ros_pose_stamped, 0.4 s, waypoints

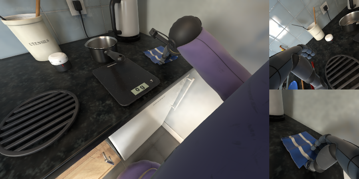R 419 -411 19, 36 -5 -93, 17 -98 12, 36, tips 17 15 106, 26 66 107, 7 66 107. L 456 104 183, 0 0 -100, -100 0 0, 83, tips 17 11 104, 26 -92 107, 7 -92 107. Head -40 48. Camera 204 -51 248, 51 -43 -74, -64 -77 0
right_pose: {position: {x: 0.4195, y: -0.4109, z: 0.0191}, orientation: {x: 0.978, y: 0.093, z: 0.179, w: 0.042}}
right_gripper: {position: 0.0361}
right_thumb: {thumb_x: 0.0167, thumb_y: 0.0145, thumb_z: 0.1060}
right_index: {index_x: 0.0263, index_y: 0.0662, index_z: 0.1067}
right_middle: {middle_x: 0.0072, middle_y: 0.0662, middle_z: 0.1067}
left_pose: {position: {x: 0.4558, y: 0.1042, z: 0.1829}, orientation: {x: 0.707, y: -0.707, z: -0.001, w: 0.000}}
left_gripper: {position: 0.0826}
left_thumb: {thumb_x: 0.0168, thumb_y: 0.0108, thumb_z: 0.1042}
left_index: {index_x: 0.0263, index_y: -0.0918, index_z: 0.1066}
left_middle: {middle_x: 0.0072, middle_y: -0.0918, middle_z: 0.1066}
head: {pan: -0.697, tilt: 0.836}

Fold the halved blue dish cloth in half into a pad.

right_pose: {position: {x: 0.4194, y: -0.4127, z: 0.0147}, orientation: {x: 0.980, y: 0.086, z: 0.178, w: 0.037}}
right_gripper: {position: 0.0450}
right_thumb: {thumb_x: 0.0170, thumb_y: 0.0078, thumb_z: 0.1060}
right_index: {index_x: 0.0263, index_y: 0.0692, index_z: 0.1067}
right_middle: {middle_x: 0.0072, middle_y: 0.0692, middle_z: 0.1067}
left_pose: {position: {x: 0.4561, y: 0.1036, z: 0.1828}, orientation: {x: 0.707, y: -0.707, z: -0.001, w: 0.000}}
